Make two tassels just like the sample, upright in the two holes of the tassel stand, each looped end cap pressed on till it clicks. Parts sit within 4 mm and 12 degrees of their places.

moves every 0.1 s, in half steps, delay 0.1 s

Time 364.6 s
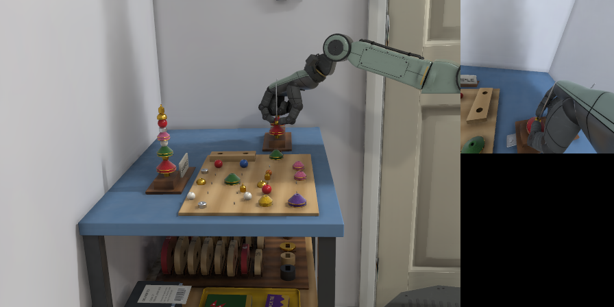C516 R526581584473594478425494566006t523537629i524572631m508553582r487549573e643545543

Rt500499499m500499506r500499505
R500496500t500501499i500502499m500500505r500500504
R500484500r500500503
R498466500
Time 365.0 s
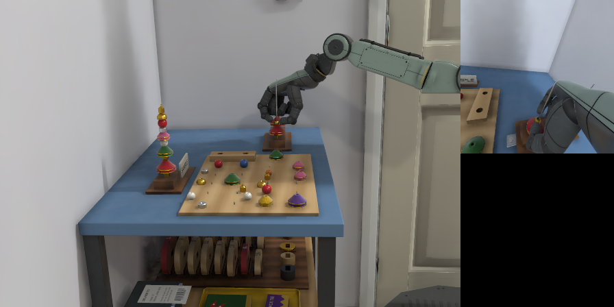C516 R527581584473594478425494566011t522535629i523577631m508552588r487548578e643545543

R498444501
R497424503m500500501
R501416502
R504416501
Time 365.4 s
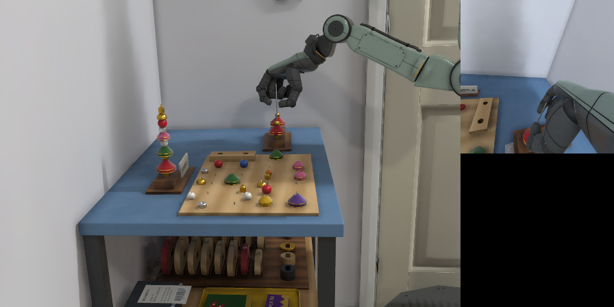C516 R526569585473594478425493566012t522535629i524578630m508553589r487548579e640546544

R500416494500502500500
R492428483500506498500t500498500i500502500
R481466460499514498500t500494500i499505500
R474504442499520498500t500492500i499508500
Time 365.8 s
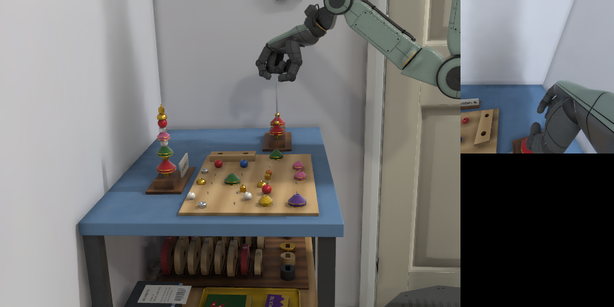C516 R525551582472594480428493569013t522534629i524579630m508553590r487548579e633546548

R472522431499522498500i499506500
R473528429498524500500
R473532429498526500500
R469534426498526500500
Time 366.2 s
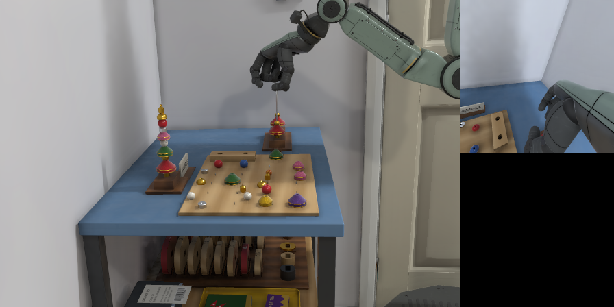C516 R519556567470594484442495581024t522527629i523586630m508553590r487548579e633546547

R466536421499526498500
R466538417497528497500
R466540413497530497500
R467540411499532498500
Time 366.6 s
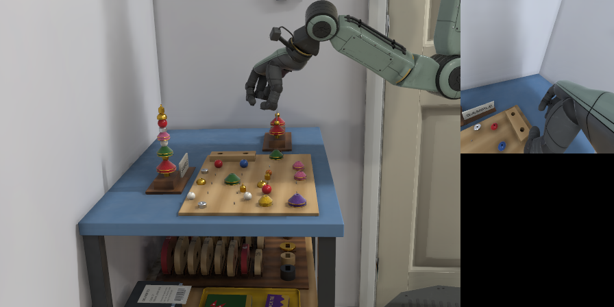C516 R512564550468594490461497592024t522527629i522586630m508553590r487548579e625545545

R465538411498532500500
R466538409496532499500
R466540409497532497500
R466538413497530497500
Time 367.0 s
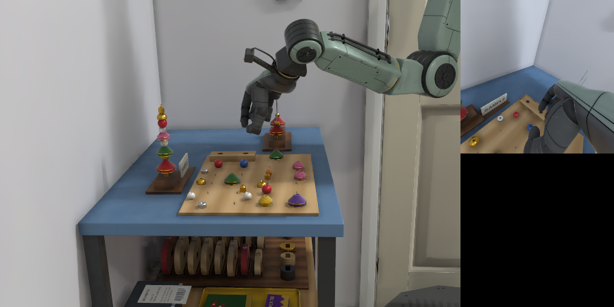C516 R505573530467594497485498599024t522527629i522586630m508553590r487548579e611542537

R469532420497526497500
R473530427497524497500
R480536441497520497500
R484544457498514500500
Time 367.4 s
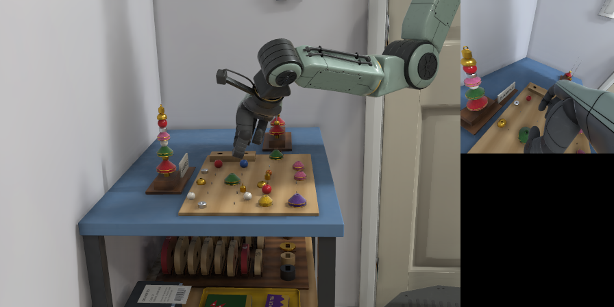C516 R498581513469595503506499600024t522527629i522586630m508553590r487548579e595535524

R491542477498508500500
R498532491
R502518499
hold
